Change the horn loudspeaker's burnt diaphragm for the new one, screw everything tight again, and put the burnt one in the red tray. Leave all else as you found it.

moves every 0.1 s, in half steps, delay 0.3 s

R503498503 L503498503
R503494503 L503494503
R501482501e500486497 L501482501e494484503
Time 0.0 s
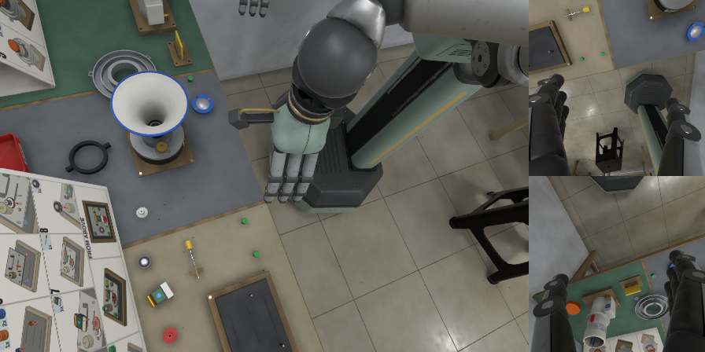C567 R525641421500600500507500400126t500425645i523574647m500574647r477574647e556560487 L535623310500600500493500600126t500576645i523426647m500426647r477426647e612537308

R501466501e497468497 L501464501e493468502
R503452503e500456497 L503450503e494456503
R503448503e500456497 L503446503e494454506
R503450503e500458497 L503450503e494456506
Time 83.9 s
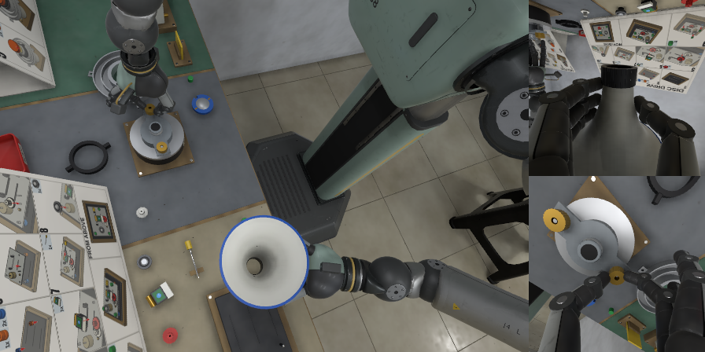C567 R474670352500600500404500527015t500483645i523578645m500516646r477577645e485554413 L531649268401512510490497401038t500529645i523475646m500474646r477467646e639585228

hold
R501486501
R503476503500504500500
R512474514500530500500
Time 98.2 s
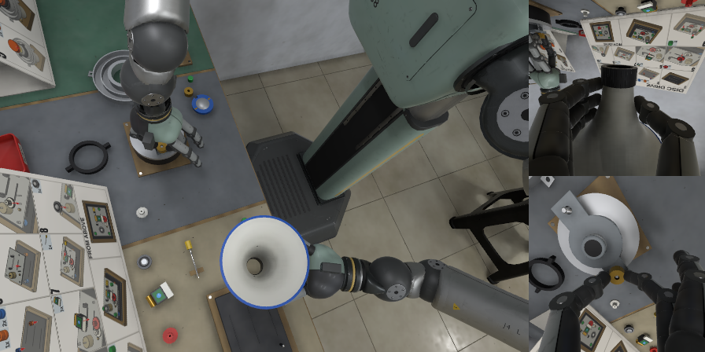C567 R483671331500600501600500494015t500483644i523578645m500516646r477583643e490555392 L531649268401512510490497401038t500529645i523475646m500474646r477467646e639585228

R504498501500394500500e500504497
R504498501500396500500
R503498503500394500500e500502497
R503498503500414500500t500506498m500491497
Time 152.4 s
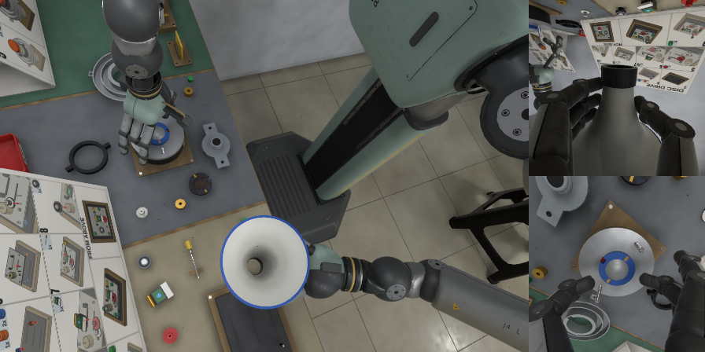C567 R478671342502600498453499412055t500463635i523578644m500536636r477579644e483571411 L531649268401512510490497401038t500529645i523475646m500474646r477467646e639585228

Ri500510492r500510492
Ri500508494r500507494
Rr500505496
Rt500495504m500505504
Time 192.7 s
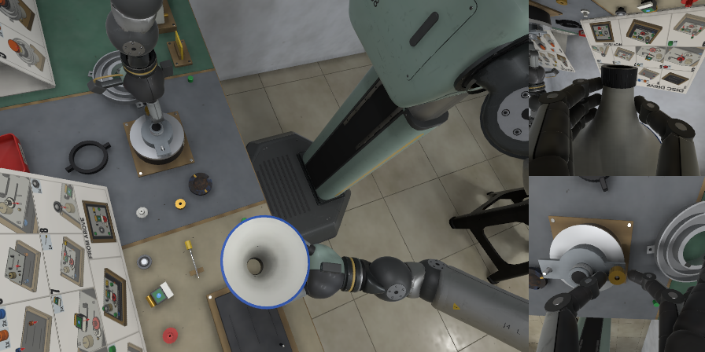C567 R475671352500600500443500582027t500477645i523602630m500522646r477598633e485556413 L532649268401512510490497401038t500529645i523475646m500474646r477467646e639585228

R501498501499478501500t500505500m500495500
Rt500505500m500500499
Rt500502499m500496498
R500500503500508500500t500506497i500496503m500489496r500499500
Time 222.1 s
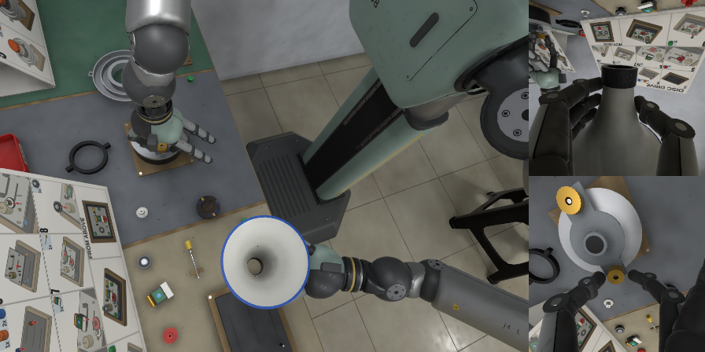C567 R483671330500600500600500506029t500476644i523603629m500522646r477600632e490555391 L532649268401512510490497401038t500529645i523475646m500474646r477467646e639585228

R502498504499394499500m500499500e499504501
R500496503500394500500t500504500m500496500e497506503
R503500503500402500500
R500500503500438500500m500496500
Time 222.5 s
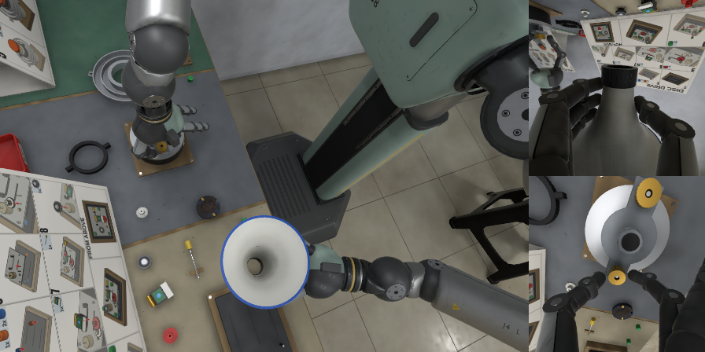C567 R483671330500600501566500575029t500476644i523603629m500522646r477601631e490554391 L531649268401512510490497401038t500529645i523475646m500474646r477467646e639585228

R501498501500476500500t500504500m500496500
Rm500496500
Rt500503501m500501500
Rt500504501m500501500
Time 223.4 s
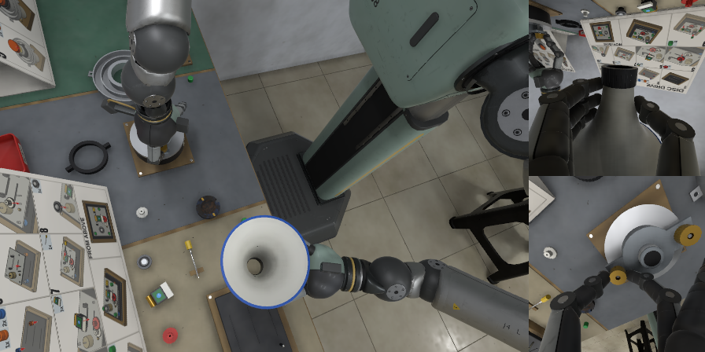C567 R483671330500600501516499599018t500483645i523603629m500519647r477602629e490554390 L532649268401512510490497401038t500529645i523475646m500474646r477467646e639585228

R501498501500606500500i500493505r500494505
R501498501500606500500t500511496i500494505r500494505
R501498501500606500500i500493505r500493505
R503498503500606500500i500493504r500493504e493528510
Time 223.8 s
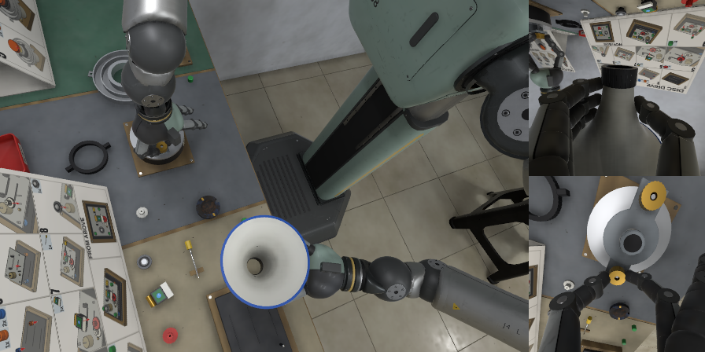C567 R483671330500600500576500565015t500483644i523598633m500516646r477597633e487560394 L531649268401512510490497401038t500529645i523475646m500474646r477467646e639585228

R503498503499606501500i500496503r500495503
R501498501500606500500r500494503
R503498503500606500500i500503498r500493504e501504496
R503498503500604500500
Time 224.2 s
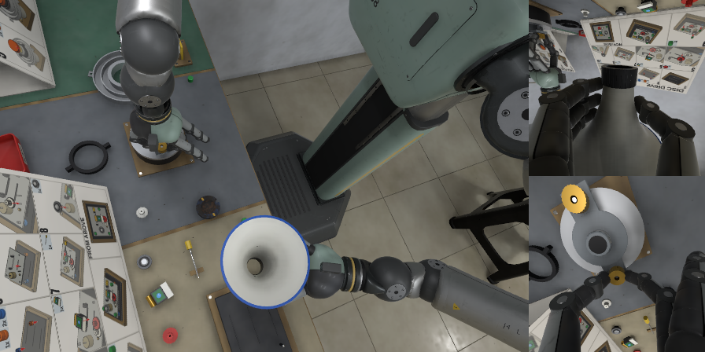C567 R483671330500600500600500491015t500483644i523589640m500516646r477589639e486567397 L531649268401512510490497401038t500529645i523475646m500474646r477467646e639585228

R504498501500604500500r500495503e501502496
R503498503500606500500i500499500e501502496
R504498501500608500500e501500496
R504496501499606501500i500497501e499502501
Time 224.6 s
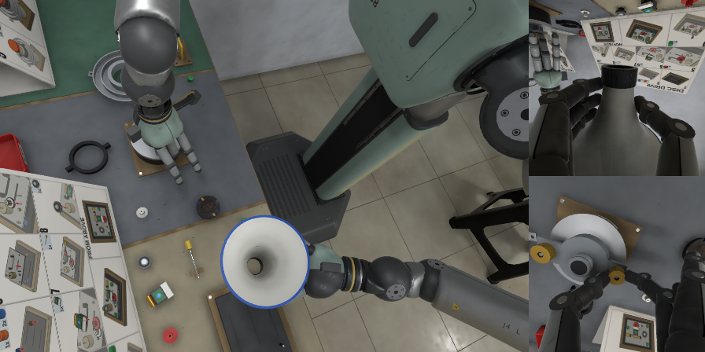C567 R483671330500600500564500423015t500483645i523588640m500516646r477582643e485570398 L532649268401512510490497401038t500529645i523475646m500474646r477467646e639585228

R503496500499608501500i500495503r500500499e501498496
R503498500499606499500i500494503e501500496
R503496500499606499500
R503496500499600501500t500508497i500498501m500488496r500499500
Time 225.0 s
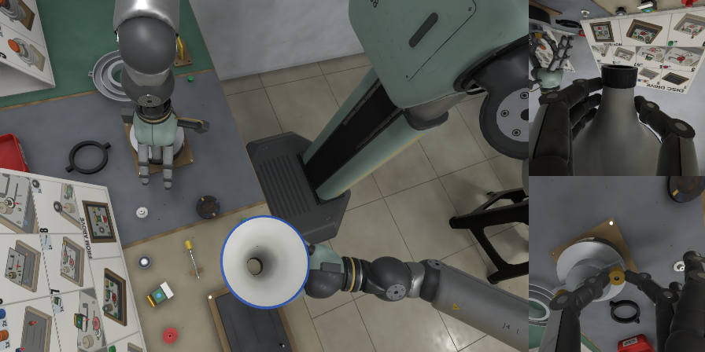C567 R483671331500600500489500401015t500483645i523587641m500516646r477580645e485570398 L531649268401512510490497401038t500529645i523475646m500474646r477467646e639585228

R503498500499562501500t500503499i500502499m500496499r500499501
Rt500499500i500503499m500501500r500500501
hold
R503496500500490500500t500499500
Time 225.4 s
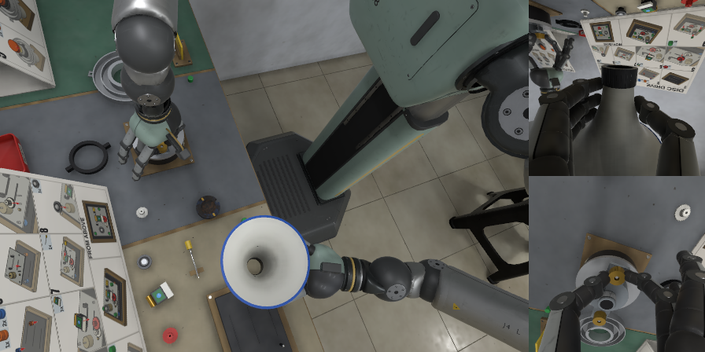C567 R483671331500600500423500437015t500483645i523581644m500516646r477579644e485573399 L531649268401512510490497401038t500529645i523475646m500474646r477467646e639585228

R501498501500454500500t500499500m500501500e504484490
R500498503500416500500t500497500m500503500
R500498503500398500500t500495500i500506496m500505500r500507496 Lm500506499r500506499
R500498503500394500500t500494500i500510493m500504500r500515491e505472489
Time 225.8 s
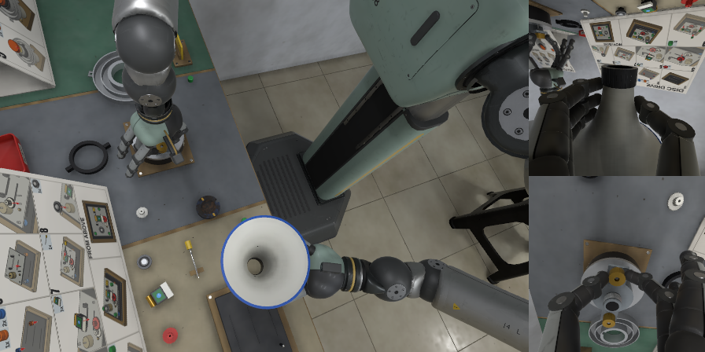C567 R483671330500600500418500442019t500481645i523584643m500518647r477579645e485574399 L532649268401512510490497401038t500529645i523475646m500474646r477467646e639585228

R500498503500394500500t500496500i500514490r500516490
R500498503500394500500t500499500i500512491r500515489
R502498504500394500500i500509493r500510492e508472486
R503498503500394500500r500507494
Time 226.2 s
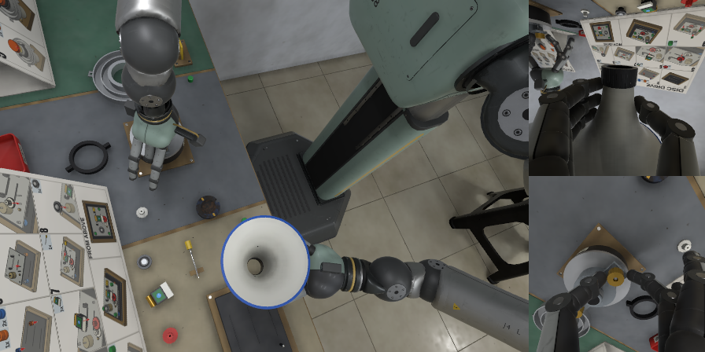C567 R483671330500600500475500403027t500477645i523589640m500521647r477585642e485568397 L532649268401512510490497401038t500529645i523475646m500474646r477468646e639585228

R500498503500392500500e511468483
R500500503500394500500i500501499
R500498503500394500500i500501499
R501498501500394500500
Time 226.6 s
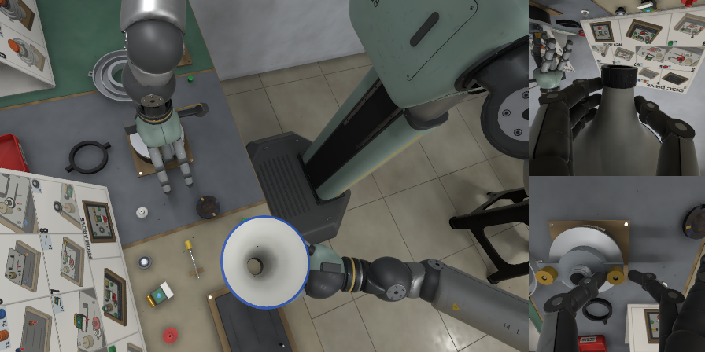C567 R483671330500600500551500414028t500476645i523601630m500522647r477600631e487562395 L532649268401512510490497401038t500529645i523475646m500474646r477468646e639585228

R501498501499392499500e508486488
R503498503500394500500e503498494
R502498504500396500500e501500496
R502498504500394500500e500504497
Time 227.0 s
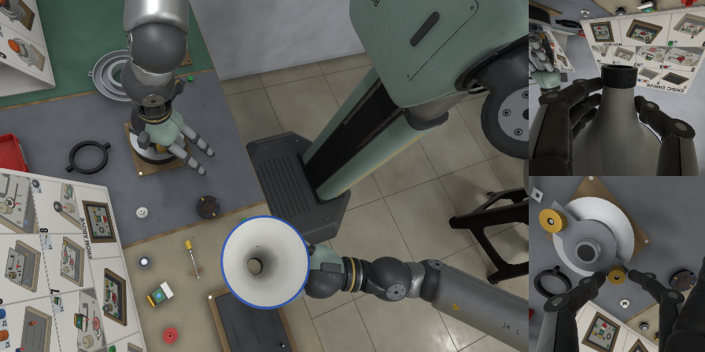C567 R483671330500600500597500476028t500476645i523602629m500522647r477602630e489556392 L531649268401512510490497401038t500529645i523475646m500474646r477468646e639585228

R500498503500394500500
R502498504500394500500t500502500m500498500e501498499
R501498501500394500500t500505500m500495500e499504501
R503500503500400500500e499506499
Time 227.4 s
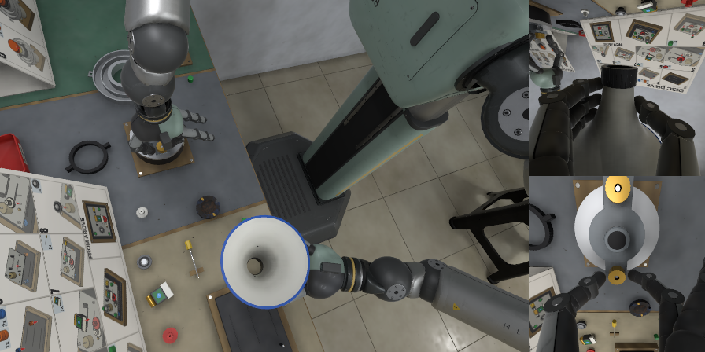C567 R483671330500600500585500553028t500476645i523602629m500522647r477602630e490555391 L531649268401512510490497401038t500529645i523475646m500474646r477468646e639585228

R500498503500438500500t500505500m500495500
Rt500505500m500495500
Rt500505500m500495500
Rt500502499m500496498
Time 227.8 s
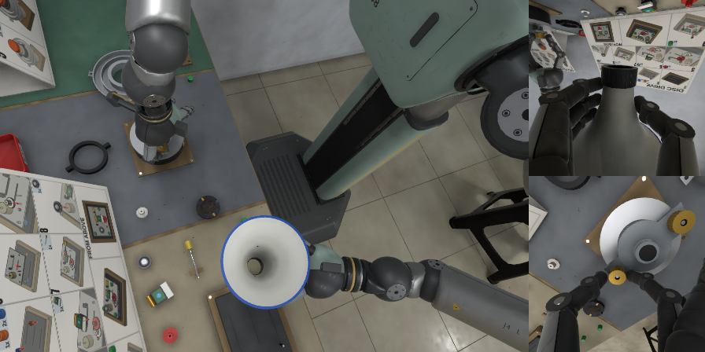C567 R483671330500600501524499597022t500479645i523602629m500519647r477602630e490555391 L532649268401512510490497401038t500529645i523475646m500474646r477468646e639585228

R501498501500508500500t500506497i500496504m500489495r500496503
R501498501499544501500t500510495i500494505m500482492r500494505
R501498501499584501500t500511495i500494505r500494505
R501498501499604499500t500511496i500494505m500482492r500494505
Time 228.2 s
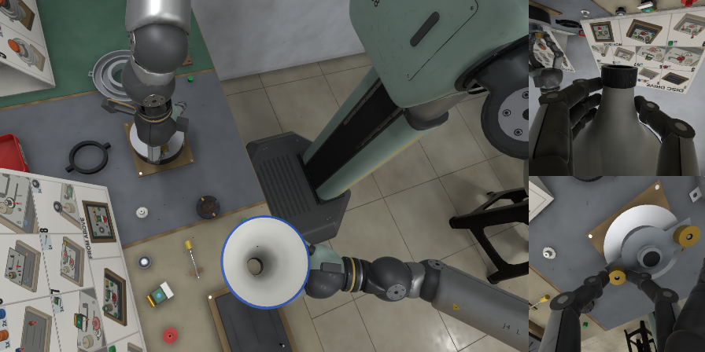C567 R483671330500600501514499599017t500482645i523602629m500517647r477602630e490554391 L532649268401512510490497401038t500529645i523475646m500474646r477468646e639585228

R501496501499606499500i500494505r500493505
R501496501500606500500i500493505m500482493r500493504e493526507
R501498501501606501500r500493504
R501496501500608500500r500493504
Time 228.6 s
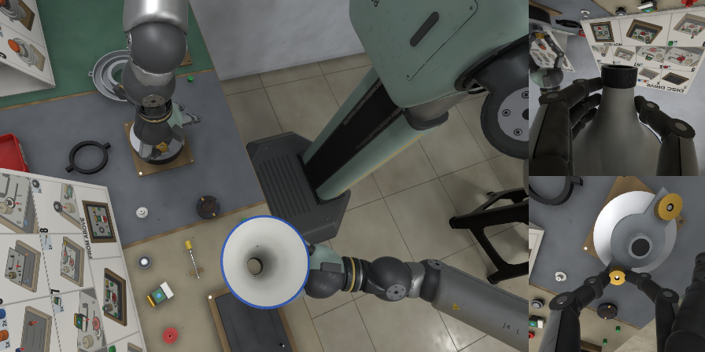C567 R483671330500600500561500579015t500483644i523596634m500516646r477596635e488559394 L531649268401512510490497401038t500529645i523475646m500474646r477468646e639585228

R501496501500606500500i500496502r500493504
R501496501500606500500i500495503r500494503
R501496501499606501500i500495503r500494503e496522507
R501496501499606501500i500495503r500495503e500504500
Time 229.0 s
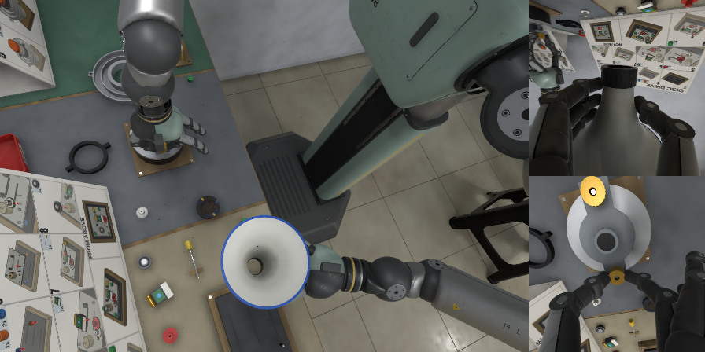C567 R483671330500600500599500512015t500483645i523589639m500515646r477587640e486565396 L532649268401512510490497401038t500529645i523475646m500474646r477468646e639585228

R501496501500606500500e501502496
R501496501500608500500e501500496
R500496503500606500500e499504501
R501496501500606500500e501500496
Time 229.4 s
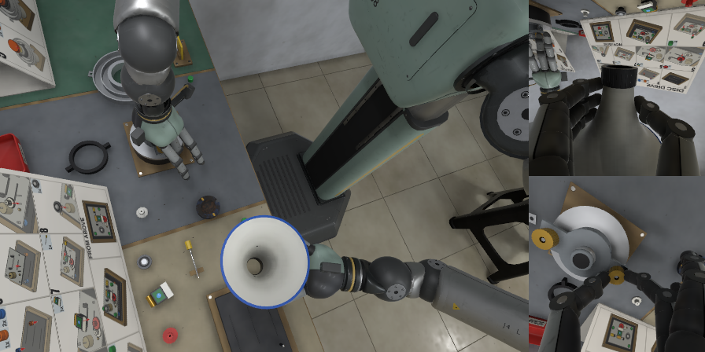C567 R483671330500600500578500437015t500483645i523584643m500515646r477580644e485570398 L531649268401512510490497401038t500529645i523475646m500474646r477468646e639585228

R501498501500606500500e501498496
R503496503500606500500e500496500
R503496503500606500500e499504501
R503496503500606500500
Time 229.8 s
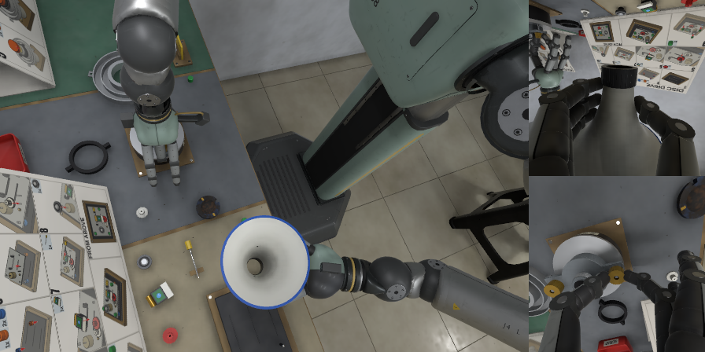C567 R483671330500600500509500400015t500482645i523582644m500515646r477578645e485570398 L531649268401512510490497401038t500529645i523475646m500474646r477468646e639585228

R503496503500600500500t500509497m500487495e497518506
R503494503500560500500t500503499m500496499
Rt500499500m500501500
hold
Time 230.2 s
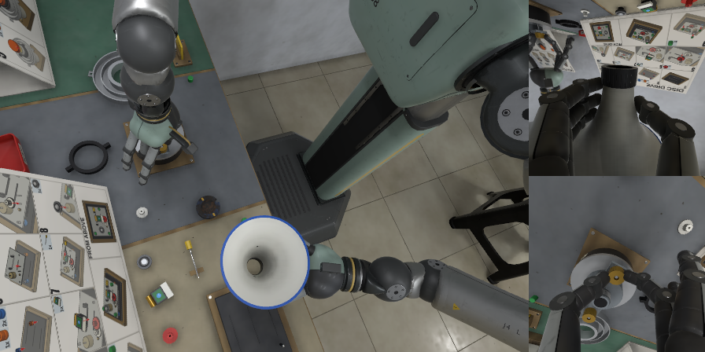C567 R483671330500600500435500424015t500482645i523582644m500515646r477578645e485572399 L531649268401512510490497401038t500529645i523475646m500474646r477468646e639585228

R503498503500492500500t500499500
R500500503500454500500t500499500m500500499
R500500503500416500500t500497500m500502500
R500498503499396501500t500495500i500507496m500506500r500508496e504474490
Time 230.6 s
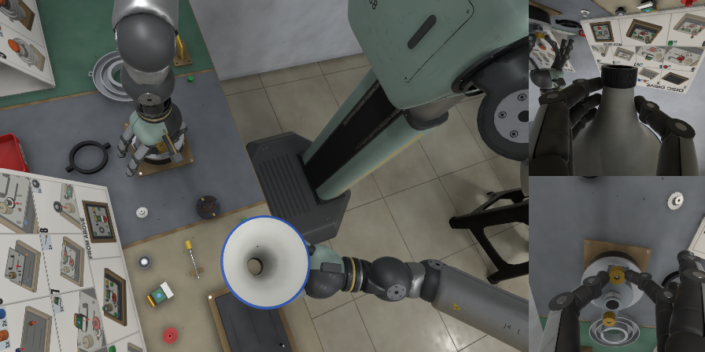C567 R483671330500600500417500444019t500481645i523582644m500517647r477578645e485573399 L532649268401512510490497401038t500529645i523475646m500474646r477468646e640585228

R502498504499394501500t500495500i500512493m500505500r500514492
R502498504500394500500i500515490r500514492
R503502503501392499500t500499500i500512491r500513491e508470486
R501498501500394500500i500509493r500512491
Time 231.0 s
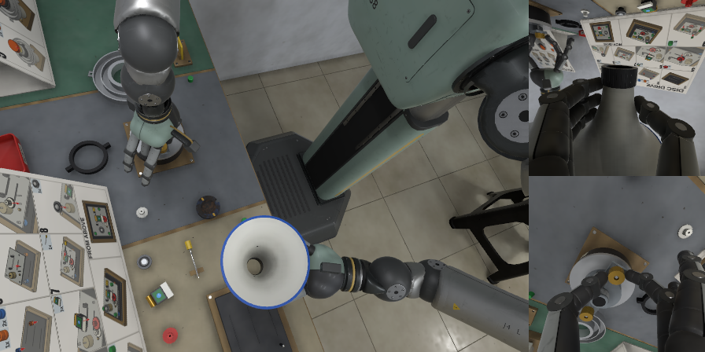C567 R483671330500600500456500410023t500478645i523583643m500519647r477580645e485569398 L531649268401512510490497401038t500529645i523475646m500474646r477468646e639585228

R501498501500396500500i500504496r500509493
R500498503500396500500i500504496r500506495
R500498503499394499500i500503497e511472483
R503500503500394500500
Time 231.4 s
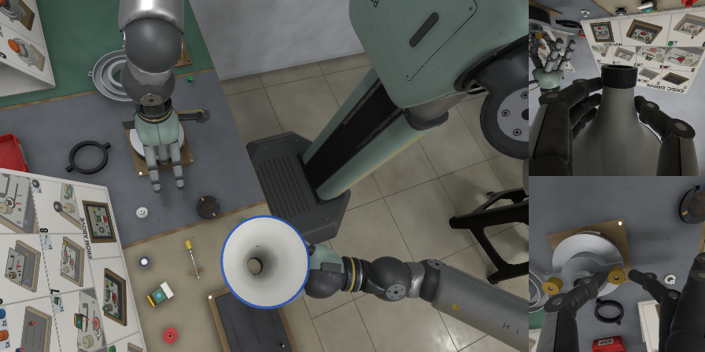C567 R483671330500600500534500406029t500476645i523598633m500523647r477596634e487563396 L532649268401512510490497401038t500529645i523475646m500474646r477468646e639585228

R501498501500392500500
R501498501500394500500e507488490
R500498503499396499500e500500500
R502498504500394500500e501498499
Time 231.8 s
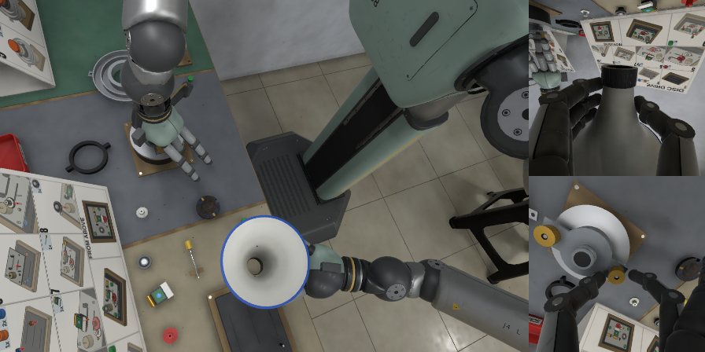C567 R483671330500600500591500458029t500476645i523602630m500523647r477602629e489557392 L531649268401512510490497401038t500529645i523475646m500474646r477468646e639585228

R502498504499396501500e500500500
R501498501500396500500e500500500
R500498503500394500500t500502500m500498500e501502496
R500498503500392500500t500505500m500495500e500502497
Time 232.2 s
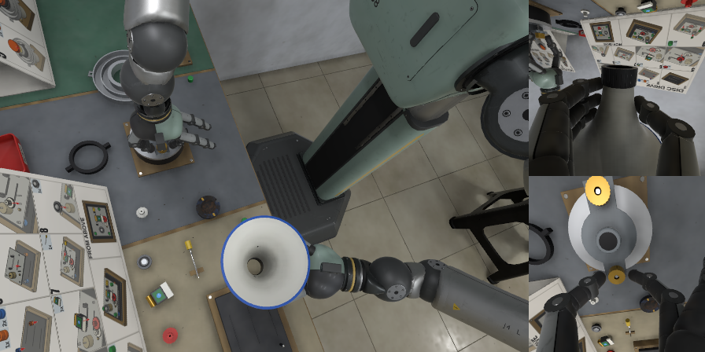C567 R483671331500600500593500536029t500476645i523602629m500523647r477602629e490555391 L531649268401512510490497401038t500529645i523475646m500474646r477468646e639585228

R500498503500402500500t500505500m500495500
R500498503500438500500t500505500m500495500e503498494
Rt500505500m500495500
Rt500505500m500495500
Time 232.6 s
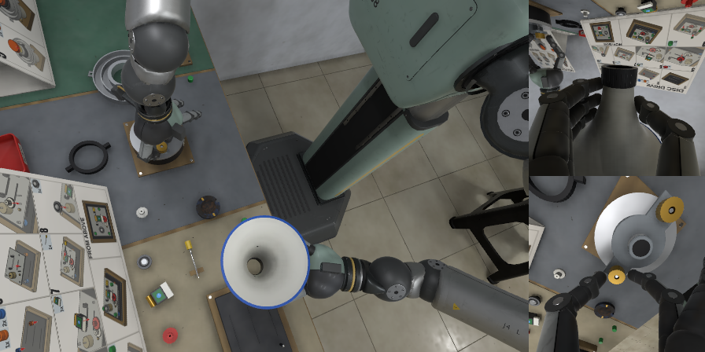C567 R483671331500600501540499591026t500478645i523602629m500521647r477602629e490555392 L532649268401512510490497401038t500529645i523475646m500474646r477468646e639585228

Rt500502499m500497499
R503500503500508500500t500506497i500497503m500490496r500497503
R501500501500544500500t500510496i500494505m500484493r500494505
R501498501499584501500t500512495m500482492r500494505
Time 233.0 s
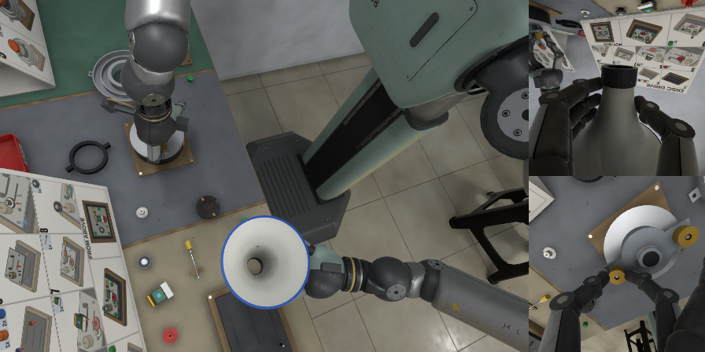C567 R483671331500600501514499599017t500482646i523602629m500517647r477602629e490554391 L532649268401512510490497401038t500529645i523475646m500474646r477468646e639585228

R501498501499602501500t500512495i500494505r500494505
R501498501500604500500i500494505r500494505
R501498501500606500500i500493505r500493505e492528509
R501498501500608500500i500493505r500494504
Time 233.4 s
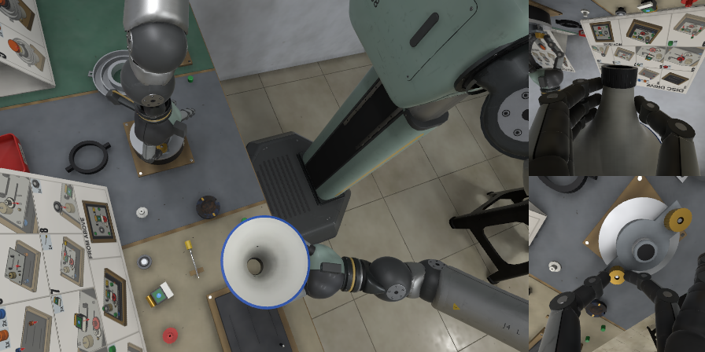C567 R483671331500600501545500589015t500483645i523598633m500516646r477598633e488557393 L532649268401512510490497401038t500529645i523475646m500474646r477468646e639585228

R501496501499608501500
R503496503499606501500i500495503r500495503
R501496501500606500500e495524509
R501496501500606500500r500495503
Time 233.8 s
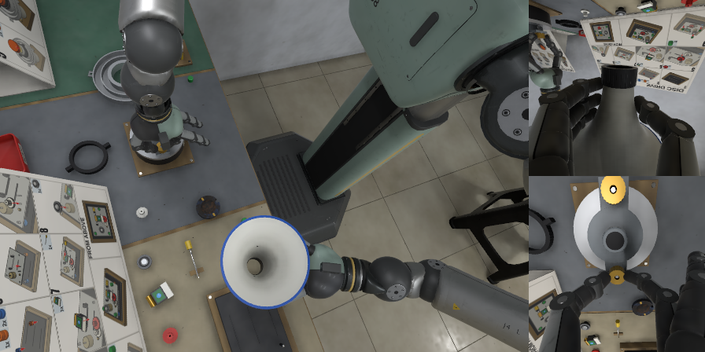C567 R483671331500600501595500530015t500483645i523590639m500516646r477590639e486564396 L531649268401512510490497401038t500529645i523475646m500474646r477468646e639585228

R501496501500606500500i500497501r500496502e499506501
R501496501500606500500e499500501
R501496501500608500500i500497502r500498501e501496496
R501496501500608500500i500495502r500497501e501502496
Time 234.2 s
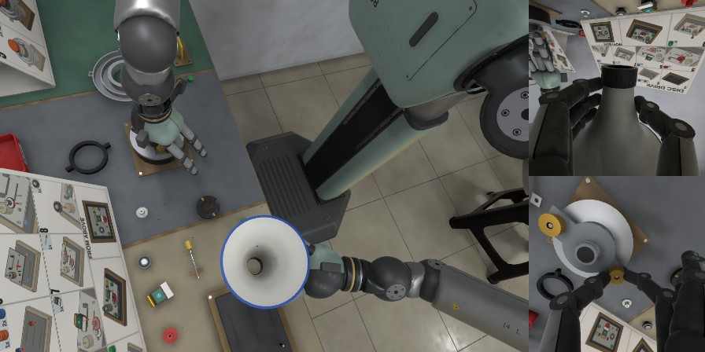C567 R483671331500600500589500454015t500483645i523585642m500516646r477586642e485570398 L531649268401512510490497401038t500529645i523475646m500474646r477468646e639585228

R501496501500606500500e501498496
R501496501499608501500i500498501r500497501e500502500
R503496503499606501500i500498501r500497501e500502500
R503496503500606500500e500500500
